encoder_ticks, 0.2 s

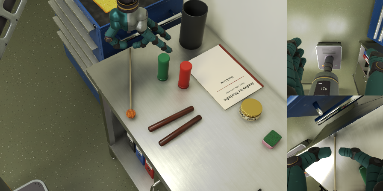R joints 44 39 -33 90 20 38 39, 314 -853 401, 0 0 -100, -51 -86 0, 20, tips 0 -26 208, 37 164 207, 0 23 211, -37 164 207. L joints -34 48 -9 80 -13 62 124, 699 -126 653, 0 0 -100, 0 -100 0, 202, tips 0 120 232, 37 -117 234, 0 -117 234, -37 -117 234. Torso joints 230. Camera -630 -329 1605, 48 -30 -83, -54 -84 -1
2553,2488,1677,3071,2280,2482,2491,20,0,-26,208,37,164,207,0,23,211,-37,164,207,1661,2590,1947,2964,1905,2755,3463,202,0,120,232,37,-117,234,0,-117,234,-37,-117,234,230

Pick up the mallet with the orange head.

2565,2509,1687,3064,2289,2468,2486,13,0,-23,207,37,162,208,0,19,210,-37,163,207,1661,2590,1947,2963,1904,2756,3463,202,0,120,232,37,-117,234,0,-117,234,-37,-117,234,230
